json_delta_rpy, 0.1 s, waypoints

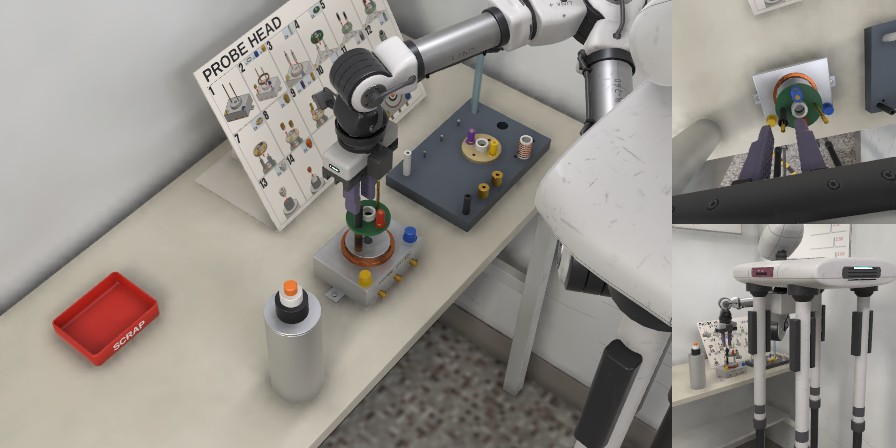R 596 65 178, 0 0 -100, 10 -99 0, 25. Base. Camera -97 766 1258, 48 -45 -76, -70 -72 -1

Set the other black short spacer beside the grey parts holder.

{"arm": {"position": {"x": 2.8, "y": 0.0, "z": -30.0}, "rotation": {"roll": 0.0, "pitch": 0.0, "yaw": 0.3}}, "base": {"forward": 0.5, "left": 0.4, "turn_left": 0.0}}
